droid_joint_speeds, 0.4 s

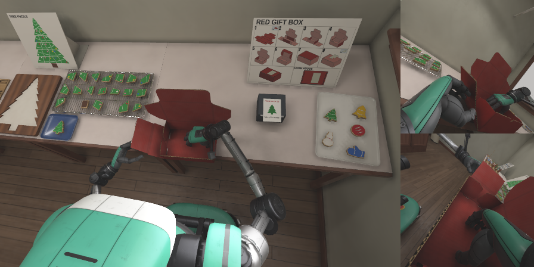R joints 40 28 -38 98 68 -80 -47, 461 -45 817, 1 1 -100, 5 100 1, 64, tips 15 6 124, 21 85 125, 4 85 125, -13 87 122, -27 89 109. L joints -23 16 17 112 121 -51 -25, 390 205 870, 23 -97 -11, -94 -20 -27, 29, tips 15 -25 124, 21 -69 125, 4 -69 125, -13 -70 122, -27 -72 109. Torso joints 237. Base. Camera 149 -210 1764, 36 16 -92, 13 -98 -12

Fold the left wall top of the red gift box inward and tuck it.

[0.00, 0.00, 0.00, 0.00, 0.00, 0.00, 0.00, 0.36, 0.000, 0.000, 0.000, 0.000, 0.000, 0.000, 0.000, 0.000, 0.000, 0.000, 0.000, 0.000, 0.000, 0.000, 0.000, 0.32, 0.01, -0.03, -0.22, 0.04, -0.37, -0.48, 0.69, 0.000, 0.000, 0.000, 0.000, 0.000, 0.000, 0.000, 0.000, 0.000, 0.000, 0.000, 0.000, 0.000, 0.000, 0.000, 0.000, 0.000, 0.000, 0.000]
